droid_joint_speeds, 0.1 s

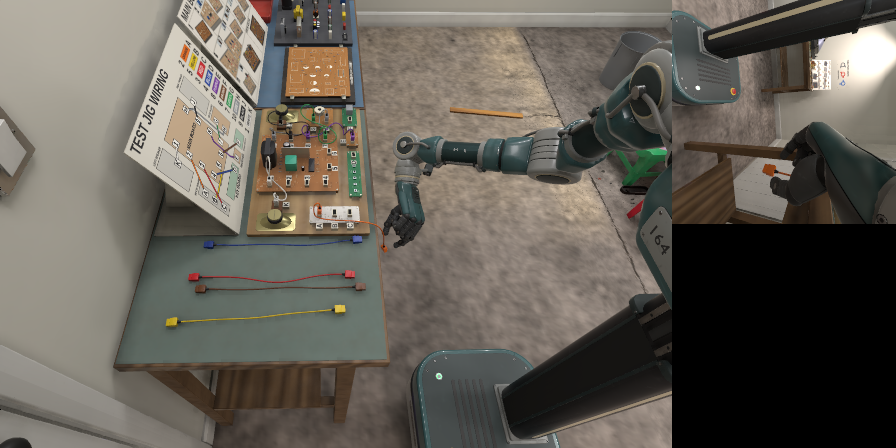R joints -11 29 20 67 -95 95 8, 311 -336 709, 55 39 -74, -51 85 8, 17, tips 15 25 124, 15 69 126, 6 43 74, -10 40 66, -21 39 59. Torso joints 777. Base. Camera 478 207 1550, -3 -57 -82, -100 3 1

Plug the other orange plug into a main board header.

[0.03, 0.00, -0.05, 0.03, -0.07, -0.05, 0.09, 0.83, 0.000, 0.000, 0.000, 0.000, 0.000, 0.000, 0.000, 0.000, 0.000, 0.000, 0.000, 0.000, 0.000, 0.000, 0.000, 0.000, 0.000, 0.000, 0.00]
